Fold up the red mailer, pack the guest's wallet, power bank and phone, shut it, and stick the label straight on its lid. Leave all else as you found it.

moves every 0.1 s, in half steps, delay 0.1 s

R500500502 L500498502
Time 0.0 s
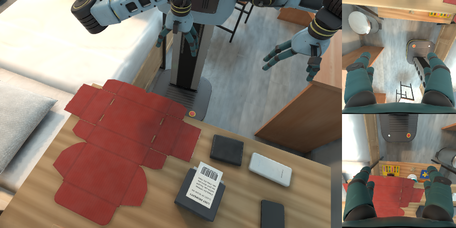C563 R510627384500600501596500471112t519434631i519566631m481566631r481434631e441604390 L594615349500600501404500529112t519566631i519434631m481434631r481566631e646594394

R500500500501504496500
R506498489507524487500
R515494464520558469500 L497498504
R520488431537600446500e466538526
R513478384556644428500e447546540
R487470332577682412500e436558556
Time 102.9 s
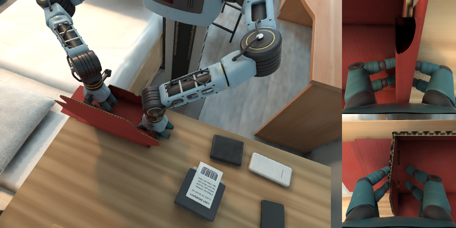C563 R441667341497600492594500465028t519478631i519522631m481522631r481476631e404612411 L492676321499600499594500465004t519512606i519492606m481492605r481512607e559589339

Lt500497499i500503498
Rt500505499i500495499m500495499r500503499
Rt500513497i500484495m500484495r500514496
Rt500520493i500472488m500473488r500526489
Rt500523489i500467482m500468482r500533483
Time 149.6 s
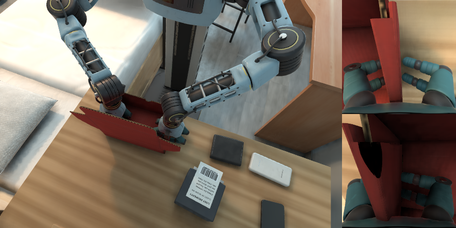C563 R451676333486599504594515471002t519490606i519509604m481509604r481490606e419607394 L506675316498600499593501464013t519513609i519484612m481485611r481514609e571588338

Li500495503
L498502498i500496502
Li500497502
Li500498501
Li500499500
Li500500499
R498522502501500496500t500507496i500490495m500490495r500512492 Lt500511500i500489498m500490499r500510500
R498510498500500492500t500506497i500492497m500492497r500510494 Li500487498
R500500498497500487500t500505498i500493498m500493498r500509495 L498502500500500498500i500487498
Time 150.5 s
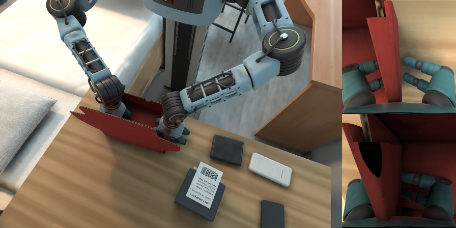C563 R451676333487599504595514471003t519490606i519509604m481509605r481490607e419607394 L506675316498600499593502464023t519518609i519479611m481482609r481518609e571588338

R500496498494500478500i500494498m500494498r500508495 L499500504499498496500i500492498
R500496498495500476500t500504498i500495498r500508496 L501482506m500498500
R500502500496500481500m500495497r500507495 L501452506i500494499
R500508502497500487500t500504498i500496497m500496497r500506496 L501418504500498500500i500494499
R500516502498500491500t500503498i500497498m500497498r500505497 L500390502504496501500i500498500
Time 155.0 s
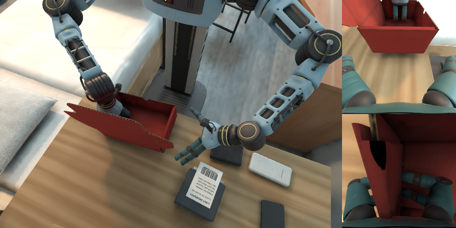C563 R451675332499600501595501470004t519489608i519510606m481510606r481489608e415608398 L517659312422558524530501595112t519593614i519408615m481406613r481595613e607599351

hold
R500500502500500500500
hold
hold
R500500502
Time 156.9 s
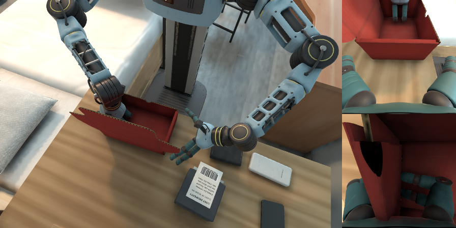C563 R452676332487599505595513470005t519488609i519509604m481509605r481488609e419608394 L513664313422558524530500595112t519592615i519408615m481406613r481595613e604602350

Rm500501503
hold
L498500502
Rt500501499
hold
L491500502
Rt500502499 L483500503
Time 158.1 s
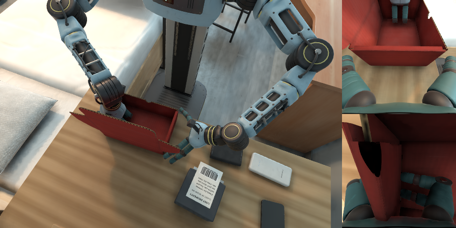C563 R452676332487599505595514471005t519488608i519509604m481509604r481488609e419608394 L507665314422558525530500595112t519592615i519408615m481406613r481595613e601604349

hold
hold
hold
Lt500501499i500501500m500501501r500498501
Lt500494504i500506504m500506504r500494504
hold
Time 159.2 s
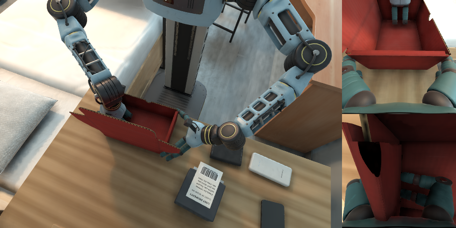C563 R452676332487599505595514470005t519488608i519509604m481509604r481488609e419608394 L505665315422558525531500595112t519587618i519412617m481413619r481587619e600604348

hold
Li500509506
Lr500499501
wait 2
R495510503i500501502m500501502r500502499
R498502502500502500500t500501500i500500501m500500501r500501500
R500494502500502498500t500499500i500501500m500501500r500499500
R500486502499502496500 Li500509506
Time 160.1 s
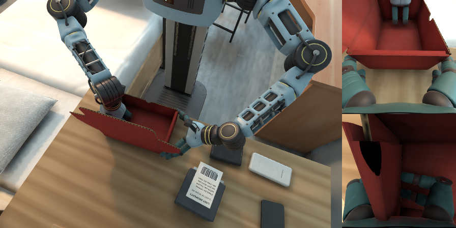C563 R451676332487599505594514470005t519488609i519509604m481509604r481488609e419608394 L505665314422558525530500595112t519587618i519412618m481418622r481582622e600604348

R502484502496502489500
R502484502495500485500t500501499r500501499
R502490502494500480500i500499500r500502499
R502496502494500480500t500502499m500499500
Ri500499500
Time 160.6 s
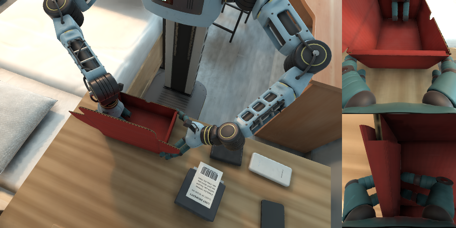C563 R452674332494600503595507469008t519486609i519510604m481510604r481485610e416607396 L505665314422558525530500595112t519587618i519413618m481418622r481582622e600604349

Rt500503498r500503498
L498500502498502500500
Rt500503498i500499499r500504498
Rt500503498m500499499
Rr500504497
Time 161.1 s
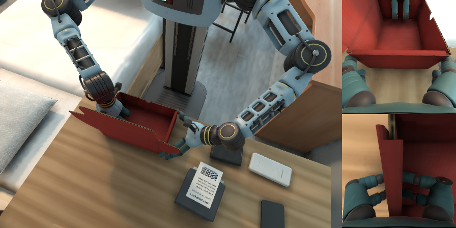C563 R452674332500600501595501469007t519486609i519510605m481510605r481486610e415608398 L505665314422558525531501595112t519587618i519413618m481418622r481582622e600604348

Rt500503498i500498499 Lt500476512i500507505
Rt500503498r500504497
Lt500478511i500508506
Rt500504498 Lt500487506i501513509
R504498501r500505497 Lt501491504i501516511
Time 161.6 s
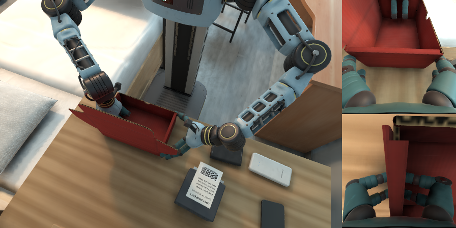C563 R451674332500600501595500469006t519487609i519509604m481509604r481486609e414608398 L505665314422558525532500595112t518576625i519411617m481418622r481582622e600604348

Rt500504497 Li501517511
Rr500506496 Lt501492504i500516510
L495500505
hold
Rr500506496
Rr500507496
hold
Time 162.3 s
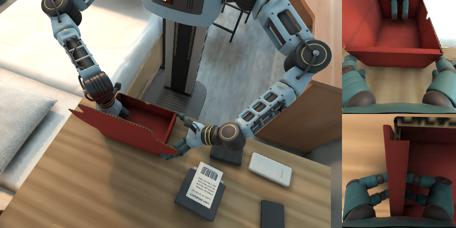C563 R451674332500600501595500469006t519487609i519509604m481509604r481486609e414608398 L506665314422558525531501595112t519577624i519412618m481418622r481582622e601604349

hold
R504498501500504500500t500502499i500502504m500503504r500504498
R504498501500506500500t500504498i500499502m500499502r500507496
R504502501500506500500t500506496i500495498m500495499r500510493
R504508501t500507495i500493495m500493496r500511492
R504514501m500495497r500510493
R504516501t500506496i500495497m500496498r500508494
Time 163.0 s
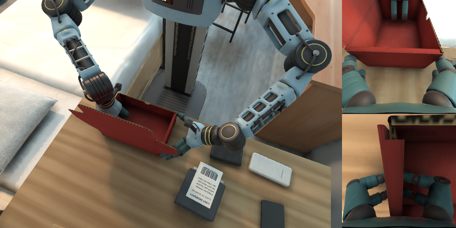C563 R451674332500600501594500466004t519488609i519508606m481508606r481487609e414609398 L506665314422558525531501595112t519577624i519412618m481418622r481582622e601604349

R502522502t500505497i500496498m500497499r500507495
R502528502m500498500r500507496
R502530502i500497499m500497499
Rr500507496
hold
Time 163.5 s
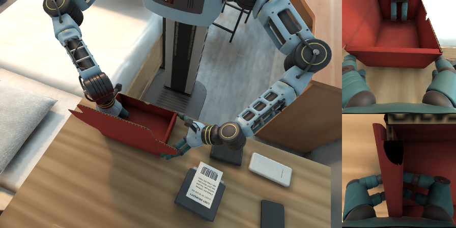C563 R451675332500600500594500466004t519488608i519508605m481508606r481488608e415609398 L506665314422558525531501595112t519576625i519412618m481418622r481582622e600604348

hold
R498502500500500500500
hold
hold
hold
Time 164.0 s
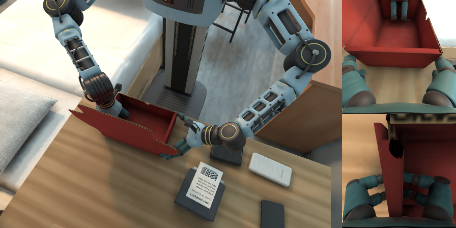C563 R451675332500600501594500466004t519488608i519508606m481508606r481488608e415609398 L506665314422558525531501595112t519576625i519412618m481418622r481582622e600604348

hold
R500500502
hold
hold
R500500502
hold
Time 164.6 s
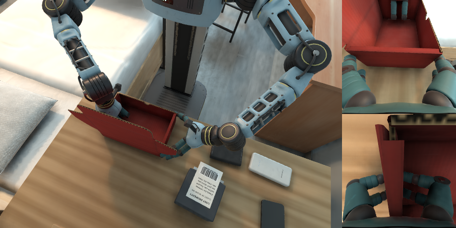C563 R451675332500600500594500466004t519488608i519508606m481509606r481488609e414609399 L506665314422558525531501595112t519575625i519412618m481418622r481582622e600604349

R500500502
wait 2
Lt500493504i500514509
Rt500502499i500498499m500498499r500503498 Lt500497502i500506504
Rt500499500i500501500m500501500r500499500 Lt500501500i500499500m500499500r500501500
Rt500497500i500503500m500503500r500497500 Lt500502498i500497498m500497498r500503498
Rt500496500i500505500m500505500r500496500 Lt500504497i500496497m500494497r500506497
Rt500489500i500514501m500514501r500489500 Lt500518487i500496497m500490493r500509494
Rt500489500i500512502m500512502r500489500 Lt500518488i500497497m500491493r500508494
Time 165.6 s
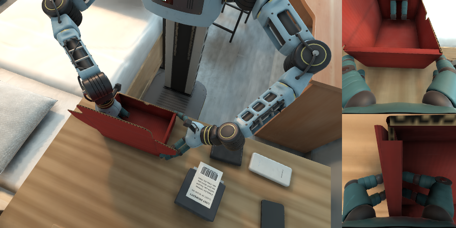C563 R451675332501600500594500466010t519485609i519511606m481511607r481485609e414609399 L505665314422558525531501595112t519578624i519408615m481416621r481585621e600604348

Rt500493500i500510502m500510502r500493500 Lt500513491r500506494
Rt500498500 Lt499503497m500496496
hold
hold
Lt500501499r500501499
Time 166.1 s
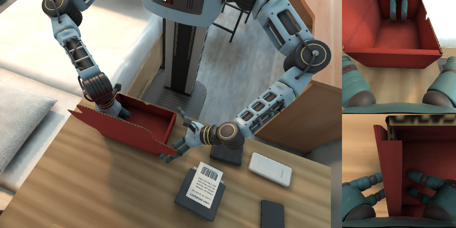C563 R451675332500600500594500466032t519475609i519523609m481523609r481476609e414609399 L505665315422558525531501595112t519593614i519405612m481407614r481594614e600604348

R504500503
R504480503 L507496495
R502450500 L519490488500502500500
R500416500 L533478478499504494500
R502392502 L547462471497506487500
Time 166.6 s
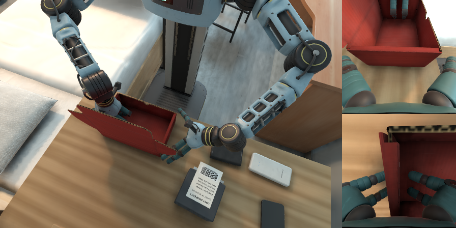C563 R451670332500600500594500466032t519475609i519524609m481524609r481476609e414608398 L507665313423558525532501595112t518593614i519405612m481407614r481594613e600604348

R495382513 L555440468491506472500
R485378523 L563418470484504458500
R464390548 L574414476481500445500
R444412574502502500500e439462557 L589426481478498436500
R428434596 L605452485477496432500e520438512
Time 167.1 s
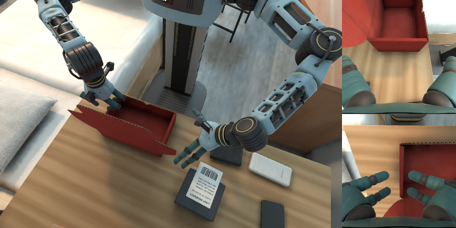C563 R448648336500600500594500466032t519475609i519524609m481524609r481476609e409600400 L519652307439577522534500594112t519593614i519405612m481407614r481594613e604595349

R421452606 L617480485477494430500e521448517
R420464610 L621500488477492432500
R420470610 L623512488479492432500
R419472610 L614514491480492439500
R415472609 L600514492482494445500
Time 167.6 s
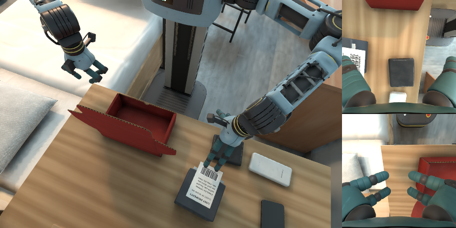C563 R433639356500600499594500465032t519475609i519524609m481524609r481476609e395595420 L544651304479598507530500595112t519593614i519405612m481407614r481594613e609585353

R413472609504502501500 L573510494488496461500
R417472608 L541506498493498476500
R425476599 L518502500
R435482589
R454488564
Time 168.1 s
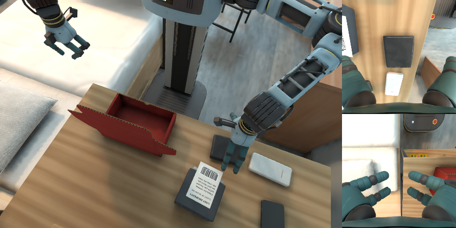C563 R416633377500600500593500464032t519475609i519524609m481524609r481476609e388592445 L555653303500600500528500596112t519593614i519405612m481407614r481594613e611584354

R474494538
hold
hold
hold
hold
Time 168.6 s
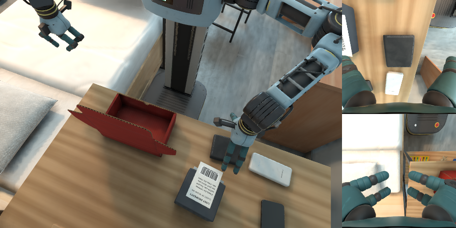C563 R412632383500600501593500464032t519475609i519524609m481524609r481476609e388591454 L556653302500600500528500596112t519593614i519405612m481407614r481594613e611584354

hold
hold
R501498504 L504498503
hold
L504498503
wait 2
Li500501501m500499499
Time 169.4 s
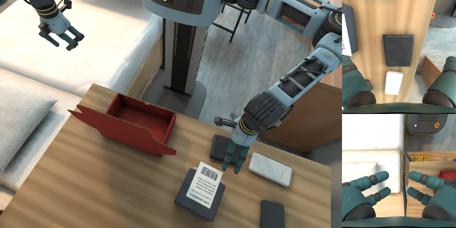C563 R412632383500600501593501464032t519475609i519524609m481524609r481476609e388591455 L556653303500600500528500596112t519593614i519405613m481407614r481594613e611584355

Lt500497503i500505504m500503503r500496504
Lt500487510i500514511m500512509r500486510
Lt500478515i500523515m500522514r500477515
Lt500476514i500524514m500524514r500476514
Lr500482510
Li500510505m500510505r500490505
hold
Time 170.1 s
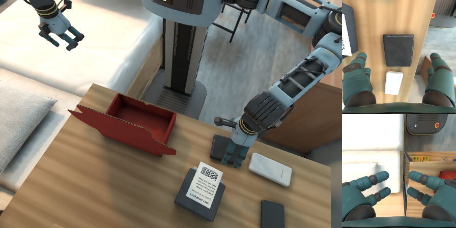C563 R412632383500600501593501464032t519475609i519524609m481524609r481476609e388591455 L556653303500600500528500596112t519569630i519430629m481430629r481571629e611584355

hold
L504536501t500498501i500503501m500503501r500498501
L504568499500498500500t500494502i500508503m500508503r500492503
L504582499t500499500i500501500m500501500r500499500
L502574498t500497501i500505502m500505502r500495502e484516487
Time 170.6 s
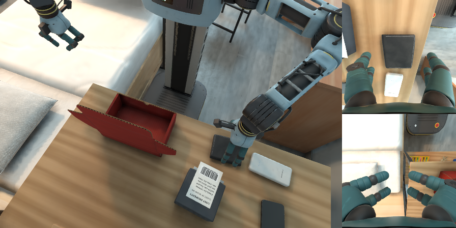C563 R412632383500600501593501464032t519475609i519524609m481524609r481476609e388591455 L556657302501600500528500596112t519564632i519436632m481436631r481565632e611586354

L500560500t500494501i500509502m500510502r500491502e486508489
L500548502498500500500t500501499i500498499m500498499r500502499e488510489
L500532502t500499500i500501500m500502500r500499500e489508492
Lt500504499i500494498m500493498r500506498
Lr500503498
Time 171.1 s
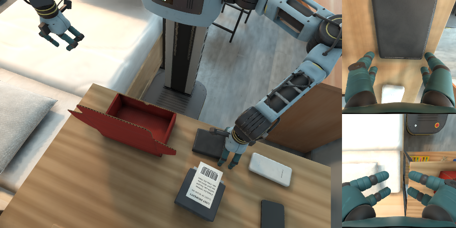C563 R412632383500600501593501464032t519475609i519524609m481524609r481476609e388590455 L556670302501600500527500596106t519561632i519440633m481440633r481561633e608588352

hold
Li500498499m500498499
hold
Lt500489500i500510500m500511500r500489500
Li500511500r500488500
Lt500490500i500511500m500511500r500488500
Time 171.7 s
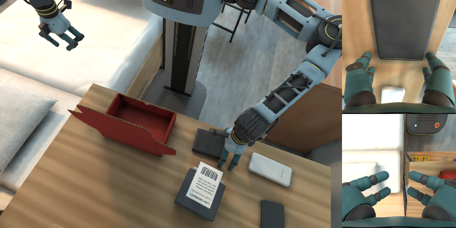C563 R412632383500600501593501464032t519475609i519524609m481524609r481476609e388590455 L556671302501600499527500596107t519561632i519438632m481438631r481562631e608588352

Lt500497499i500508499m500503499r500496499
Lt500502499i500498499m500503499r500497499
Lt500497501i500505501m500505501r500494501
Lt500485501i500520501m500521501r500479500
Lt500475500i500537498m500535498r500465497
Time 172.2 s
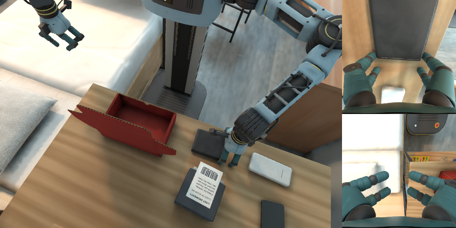C563 R412632383500600501593501464032t519475609i519524609m481524609r481476609e388590455 L556671302501600499527500596090t519553631i519447631m481450632r481548631e608588352

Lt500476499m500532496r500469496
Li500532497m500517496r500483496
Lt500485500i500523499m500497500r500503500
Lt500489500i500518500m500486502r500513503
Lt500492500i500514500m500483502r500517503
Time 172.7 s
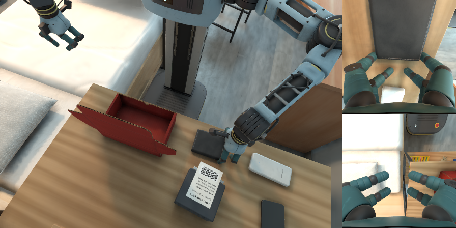C563 R412632383500600501593501464032t519475609i519524609m481524609r481476609e388590455 L556671302501600499527500596083t519549631i519449631m481478630r481521629e608588352

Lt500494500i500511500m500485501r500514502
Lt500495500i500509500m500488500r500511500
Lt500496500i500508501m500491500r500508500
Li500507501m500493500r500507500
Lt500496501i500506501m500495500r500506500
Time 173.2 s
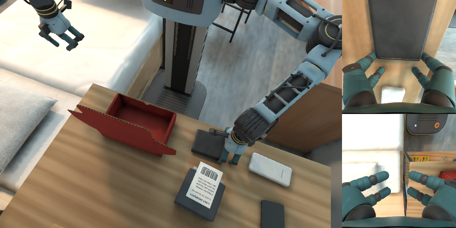C563 R412632383500600501593501464032t519475609i519524609m481524609r481476609e388590455 L556671302501600499527500596087t519550631i519448631m481459631r481538631e608588352

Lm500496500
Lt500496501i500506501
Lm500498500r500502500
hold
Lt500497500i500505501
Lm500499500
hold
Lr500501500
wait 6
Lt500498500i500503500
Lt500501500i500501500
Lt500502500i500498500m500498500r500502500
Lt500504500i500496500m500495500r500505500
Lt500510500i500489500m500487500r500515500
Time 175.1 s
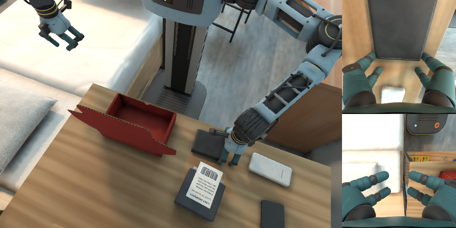C563 R412632383500600501593501464032t519475609i519524609m481524609r481476609e388590455 L556671302501600499527500596090t519552631i519446630m481454631r481545631e608588352

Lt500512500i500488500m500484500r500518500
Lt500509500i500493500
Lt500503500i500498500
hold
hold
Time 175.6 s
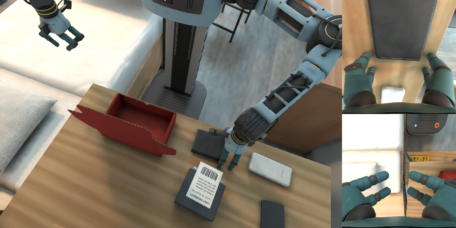C563 R412632383500600501593501464032t519475609i519524609m481524609r481476609e388590455 L556671302501600499527500596112t519564631i519435631m481437631r481563631e608588352

L493496503
L480488506500502500500
L461486510500504500500
L442486517500506500500
L435494519500506500500
L434502521500508500500
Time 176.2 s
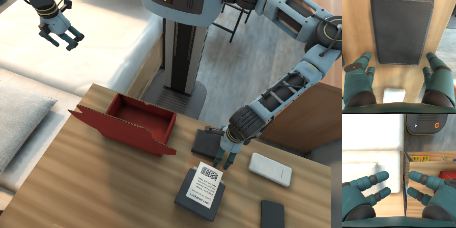C563 R412632383500600501593501464032t519475609i519524609m481524609r481476609e388590455 L551669303501600499529500596112t519564631i519435631m481436631r481564631e606588350

L445508519
L458510516
L473510511500504502500
L484506507
hold
